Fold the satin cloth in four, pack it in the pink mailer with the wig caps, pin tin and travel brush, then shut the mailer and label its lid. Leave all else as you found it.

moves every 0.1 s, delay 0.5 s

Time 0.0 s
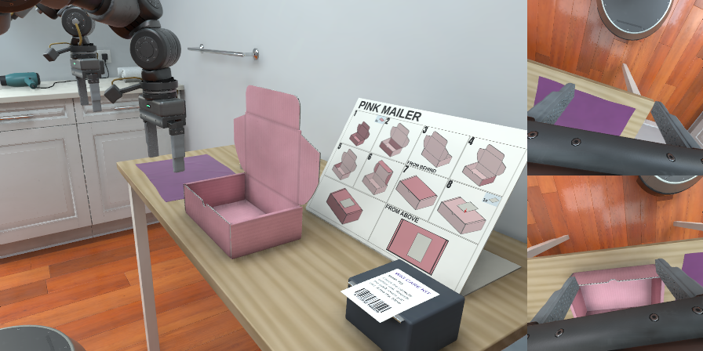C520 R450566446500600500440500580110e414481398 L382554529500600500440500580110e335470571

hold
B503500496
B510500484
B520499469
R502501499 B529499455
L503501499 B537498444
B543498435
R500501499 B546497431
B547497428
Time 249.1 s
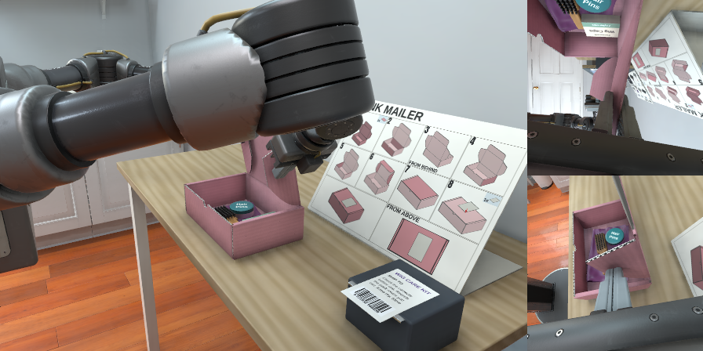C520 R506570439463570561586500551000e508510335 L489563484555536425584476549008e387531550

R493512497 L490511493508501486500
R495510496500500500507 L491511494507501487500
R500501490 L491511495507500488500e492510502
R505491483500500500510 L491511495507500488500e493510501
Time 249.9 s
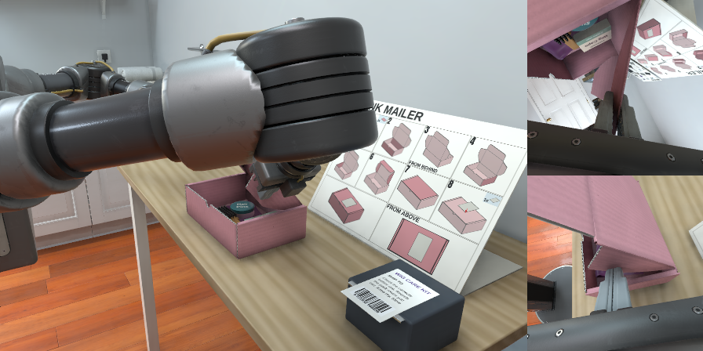C520 R499579435463570561586500552000e508515330 L479570478569527433563432537008e375540554

R488458496486500491500e486450517 L497506499502501496500
R486461501485500491511 L498504499501501497500
R484472509485500492500
R482484517486500493509 L500501500500500500500
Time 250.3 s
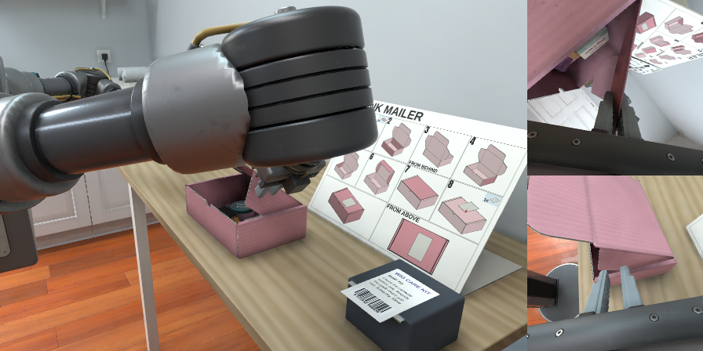C520 R500572427464571561586500551028e505510324 L476574476574522436550419530008e373545554

R479490525487500493500
R475492531488500492508
R473495533488500492500
R474498532488500493500
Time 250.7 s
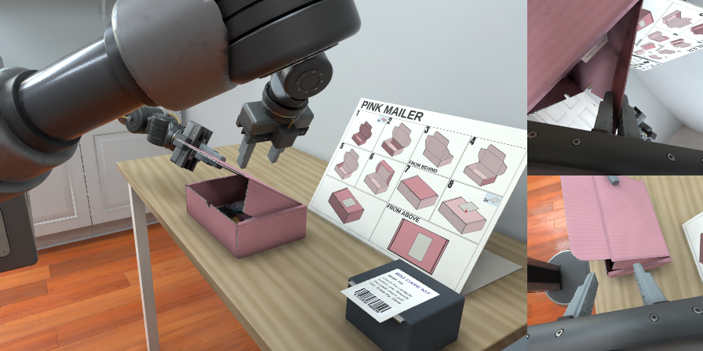C520 R495555426473585546586499551053e499490333 L475576476574520436545415527008e372547554

R479501529489500494500
R483503526492500495500e477487546
R486506523493501496500
R487509521494501496500
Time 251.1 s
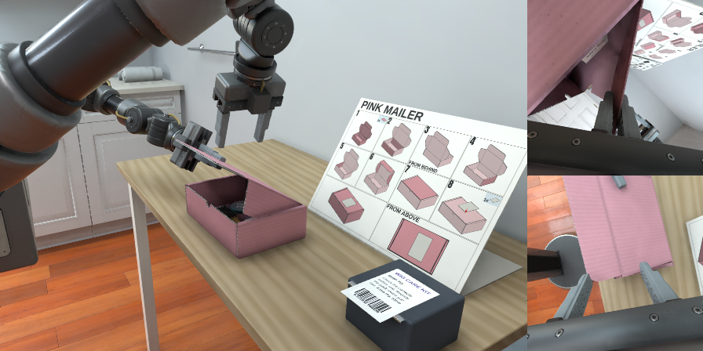C520 R485551437483594530586499551070e493478355 L475576476574520436546415527008e372546554

R489512520493500496500
R490512518494500496500
R494508511496500497500
R498503504
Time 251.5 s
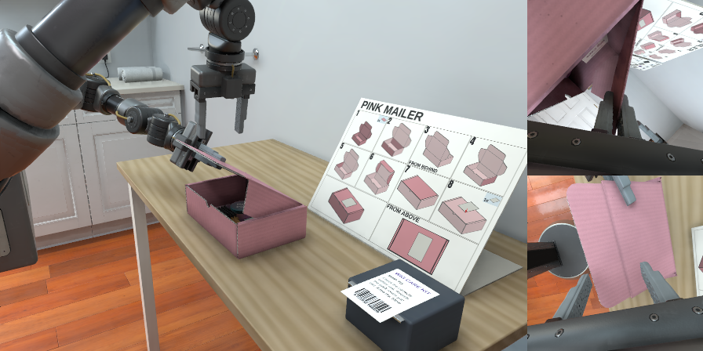C520 R477551447490598517586500551070e486473372 L475576476574520436546415527008e372546554

hold
hold
hold
R510508501497497498500
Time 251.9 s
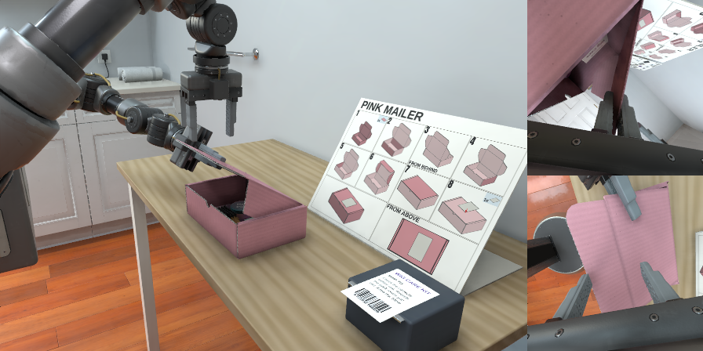C520 R472556456496600506586500550070e477473389 L475576476574520436546415527008e372546554

R518516501494494497500
R513517500495495497500
R503511498
R497506496501500498500
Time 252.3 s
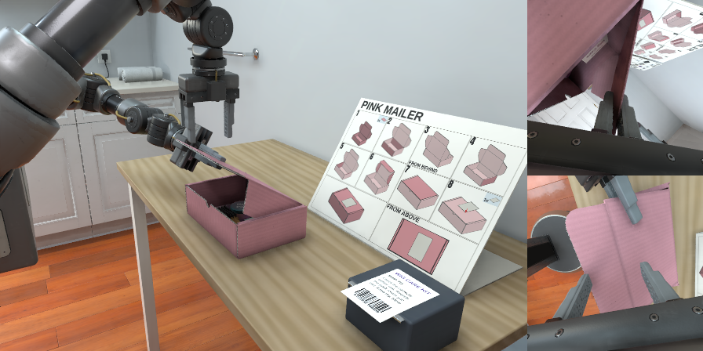C520 R472556457497600506586499551070e477473389 L475576476574520436546415527008e372546554

R496505496502500497500
R496507496503500495500
R496510496503500494500
R496511497504500494500
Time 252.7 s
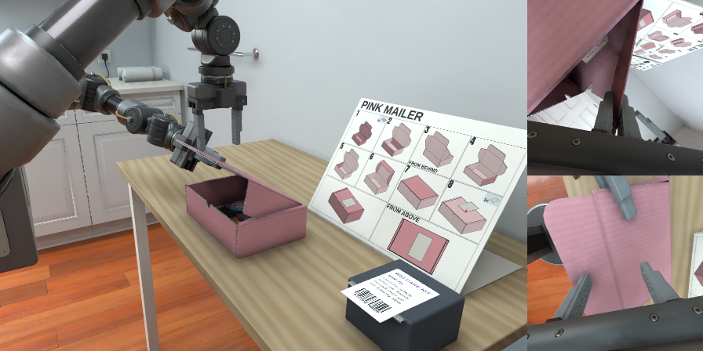C520 R477562457500600500583500555070e476475394 L475576476574520436546415527008e372546554

R498512498504500494500
R500512499504499493500
R501512500504499493500
R502511501504500493500 L500497500
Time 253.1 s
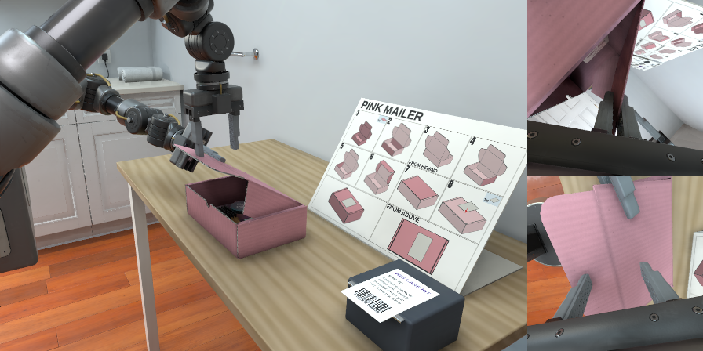C520 R475564456504600503583495555070e477475393 L475576476574520436546415526008e372547554

R502511501505500493500
R504510502505500493500
R505510503505500493500
R506509504504500493500
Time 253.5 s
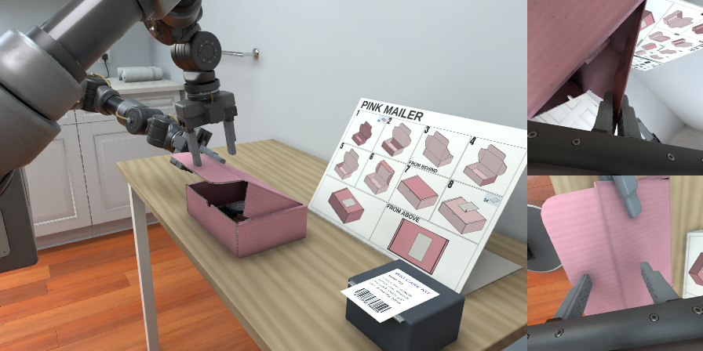C520 R474568455514599509582483554070e477475392 L475577476574521436546415526008e372547554

R506507504504500493500
R506505504505500493500
R507505504505500493500
R507504504504500494500
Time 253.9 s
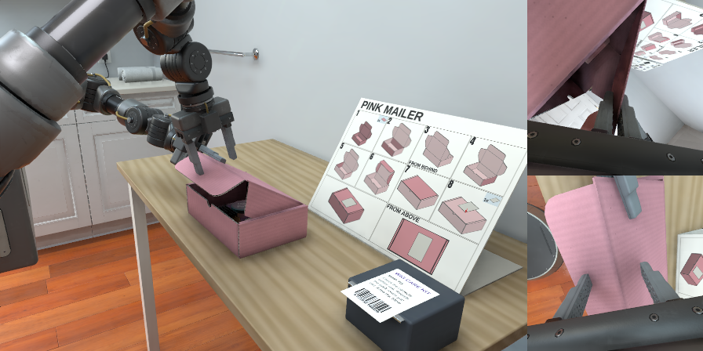C520 R475571456522596515580473553070e477476393 L475577476575521437546415526008e372547554

R506504504
R505503503
R504502503
hold
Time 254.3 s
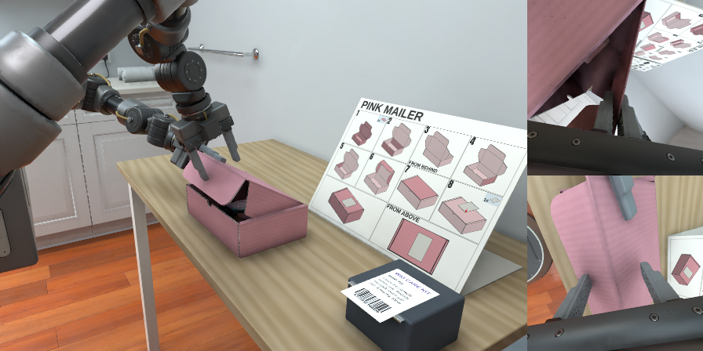C520 R477573457530593520578463551070e477476395 L475576476575520437545415526008e372546554

hold
hold
hold
R502502501 L498501498500501499500
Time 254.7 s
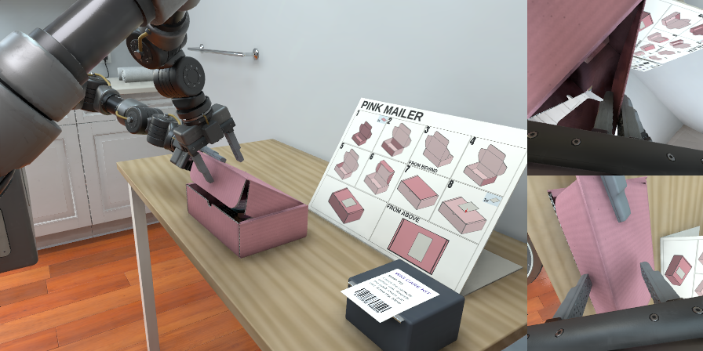C520 R479574459535591523576458550070e476477396 L475576476575520437545415526008e372546554

R502504501 L498502498500501498500
R502506501 L497503498501501497500
R503506502 L497503497502501497500
R503506501 L497503497502501497500
R502505501 L498503498501501497500
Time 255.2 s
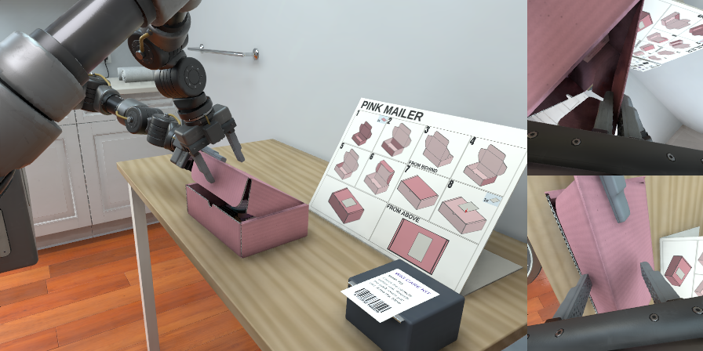C520 R480574459535591523576458550071e476477396 L475576476575520437546415527008e372546554

R501505500e497500504 L498503498501501498500
R501504501e497500504 L498503498501501498500
R501502501
hold
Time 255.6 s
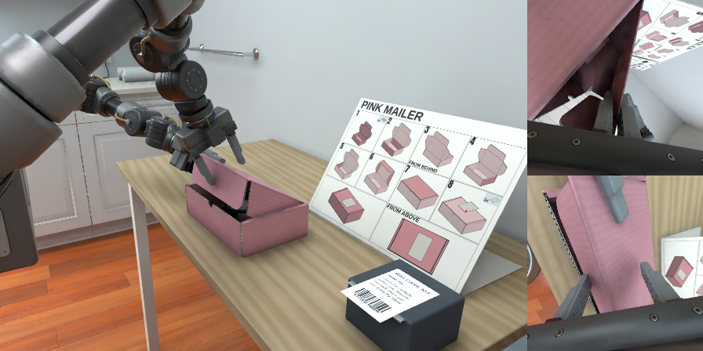C520 R480576459535591523576458550071e477479397 L475577476576519437543413525008e372548554

hold
R500503501 L498502498501501498500
R500506500 L497504497502501497500
R499508500 L497505497503501496500
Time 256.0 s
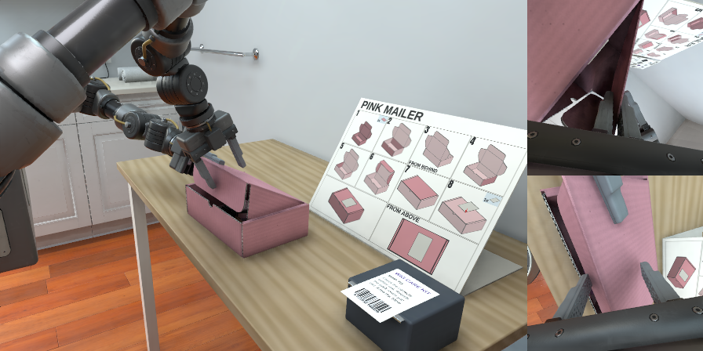C520 R480578459535591523576458550071e477479398 L474578476576517438539411523008e371549554

R500508500 L497506497503501495500
R500507500 L497505497503501496500
R500505500 L497505498502501497500
R498502499
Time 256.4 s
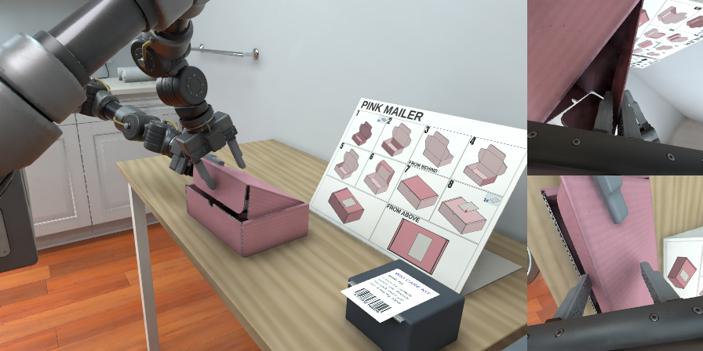C520 R480579459535591523576458551070e477479398 L474578476577517438538410522008e371550554

R496500498
R493498496
R490497494
R488497492 L499501499501501500500
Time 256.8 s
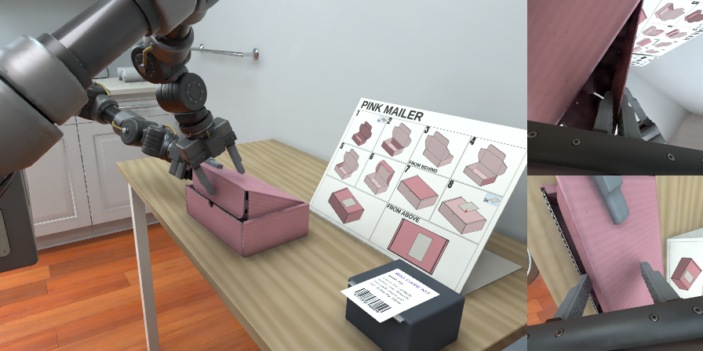C520 R480581459535591523576458551071e478481399 L474580475578515439532407519008e371552554

R488498491
R489500492
R492501494
R496501497
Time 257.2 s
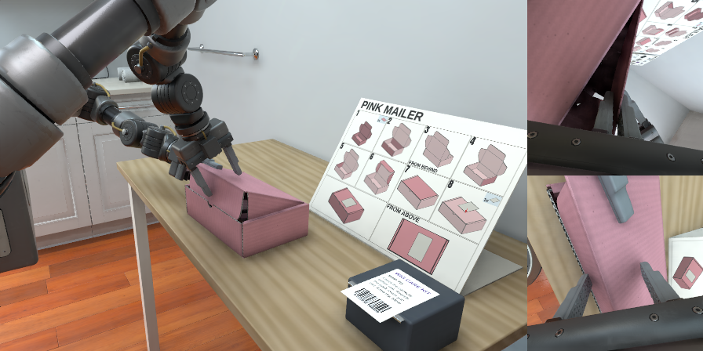C520 R477581457535591523576458550070e477480399 L473580475578514439531407518008e370553554

hold
hold
hold
L499502499503502502506
